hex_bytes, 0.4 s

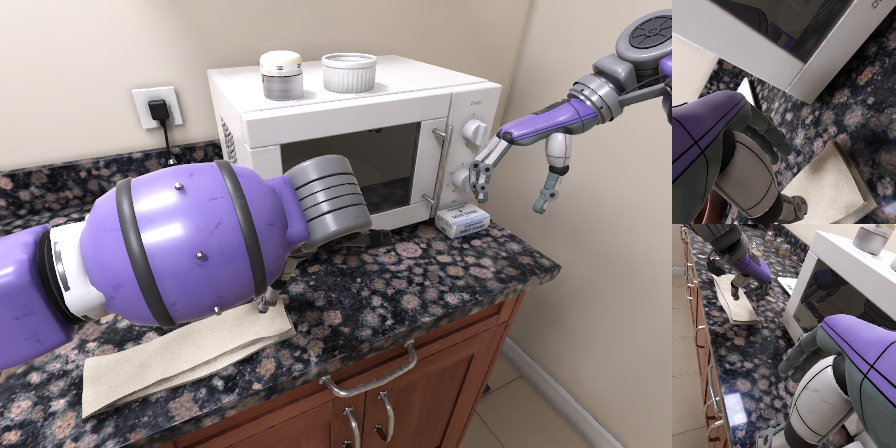R 240 239 415, -15 96 -23, -96 -9 25, 59, tips 15 9 124, 21 84 125, 4 84 126, -13 84 122. L -106 342 346, -34 94 -10, 42 5 -91, 42, tips 15 -18 124, 21 -76 126, 4 -75 125, -13 -76 121. Camera 411, 0 56 83, 100 0 0

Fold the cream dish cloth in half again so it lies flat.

8007FF8008008008006188008008008008008008008008008008008008FA80888080969F80891380080080080080D7F3800800800800800800
